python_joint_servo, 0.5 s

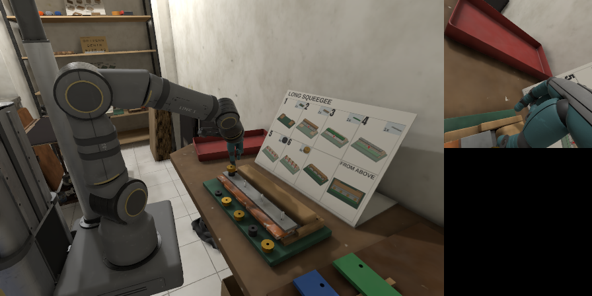R joints -48 -12 -37 124 26 39 -57, 402 127 930, 0 0 -100, 64 77 0, 24, tips 11 15 104, 13 67 105, 5 36 62. Torso joints 434. Base. Camera 176 -522 1280, 24 88 -40, 96 -29 -5
arm.servo_j([-0.831, -0.213, -0.640, 2.173, 0.446, 0.682, -0.994])
arm.gripper.move(0.024)
arm.move_thumb(0.011, 0.015, 0.104)
arm.move_index(0.013, 0.067, 0.105)
arm.move_middle(0.005, 0.036, 0.062)
torso.move(0.434)
base.move(0.000, 0.000, 0.000)

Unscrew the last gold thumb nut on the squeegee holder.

arm.servo_j([-0.787, -0.389, -0.661, 2.284, 0.306, 0.712, -0.960])
arm.gripper.move(0.028)
arm.move_thumb(0.014, 0.010, 0.104)
